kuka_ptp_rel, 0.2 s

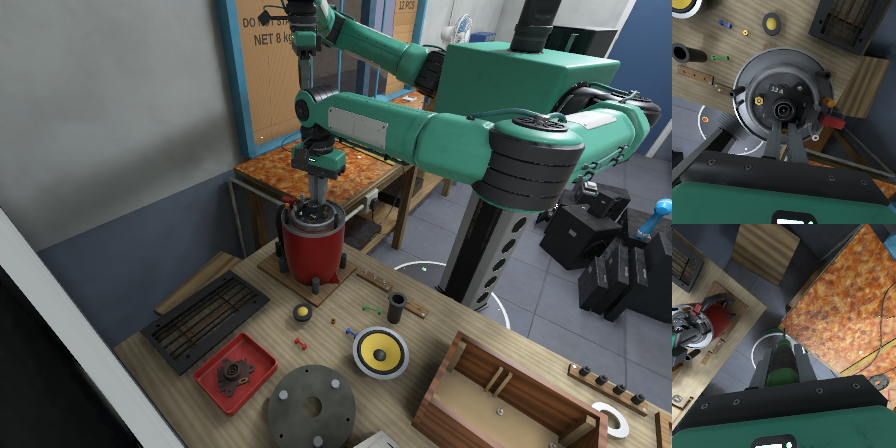R joints 115 57 -88 110 111 -106 -109, 499 -296 401, 0 0 -100, -26 -97 0, 29. L joints 96 13 -94 89 -85 87 -70, 582 -31 215, 1 0 -100, 57 -82 0, 9. Torso joints 603. Base. Camera 837 516 602, -39 -69 -61, -88 46 4

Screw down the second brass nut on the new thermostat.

R: GRIP(0.0)
L: PTP_REL {A1 -0.51, A2 0.16, A3 0.69, A4 0.34, A5 -0.80, A6 0.49, A7 -22.54}
L: GRIP(0.3)
